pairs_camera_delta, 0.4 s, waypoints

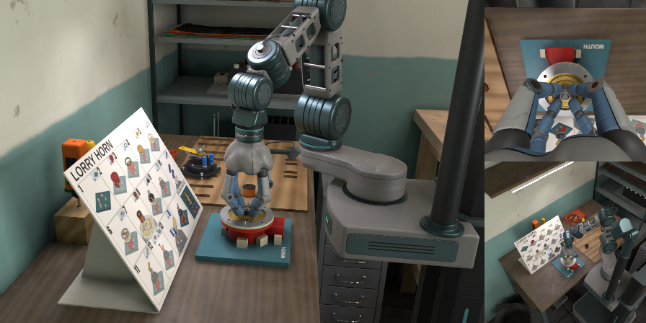R 11 100 1107, -2 93 36, -78 21 -59, 24, tips 0 -22 157, 21 0 157, 0 22 157, -22 0 157. Base. Camera 582, 2 -93 -36

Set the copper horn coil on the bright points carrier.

position x=+0 y=-18 z=-6 grip=+1 thumb thumb_x=+0 thumb_y=+0 thumb_z=+0 index index_x=+1 index_y=+0 index_z=+0 middle middle_x=+0 middle_y=+1 middle_z=+0 ring ring_x=-1 ring_y=+0 ring_z=+0 | base forward=+0 left=+0 turn_left=+0.0
